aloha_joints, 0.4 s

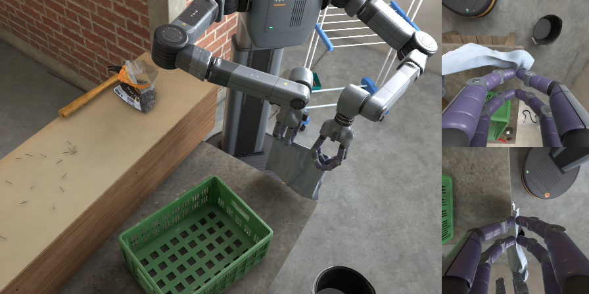R joints 90 46 -101 112 -94 80 112, 472 -68 225, 0 0 -100, -71 71 0, 0, tips 22 -9 175, 22 10 174, -22 10 175, -22 -9 175. L joints 65 42 -72 99 -110 78 99, 606 33 220, 19 -20 -96, 71 71 0, 0, tips 22 10 175, 22 -9 175, -22 -7 174, -22 7 174. Torso joints 761. Camera 1405 -593 1354, -62 19 -76, 22 97 7
[1.140, 0.734, -1.260, 1.724, -1.920, 1.353, 1.720, 0.00, 0.022, 0.010, 0.175, 0.022, -0.009, 0.175, -0.022, -0.007, 0.174, -0.022, 0.007, 0.174, 1.577, 0.801, -1.763, 1.956, -1.636, 1.393, 1.947, 0.00, 0.022, -0.009, 0.175, 0.022, 0.010, 0.174, -0.022, 0.010, 0.175, -0.022, -0.009, 0.175, 0.761]

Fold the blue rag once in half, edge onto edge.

[1.140, 0.734, -1.260, 1.723, -1.919, 1.353, 1.720, 0.00, 0.022, -0.001, 0.170, 0.022, 0.006, 0.167, -0.022, 0.007, 0.168, -0.022, -0.006, 0.168, 1.577, 0.801, -1.763, 1.956, -1.636, 1.393, 1.948, 0.00, 0.022, 0.001, 0.170, 0.022, -0.006, 0.167, -0.022, -0.006, 0.168, -0.022, 0.006, 0.168, 0.761]
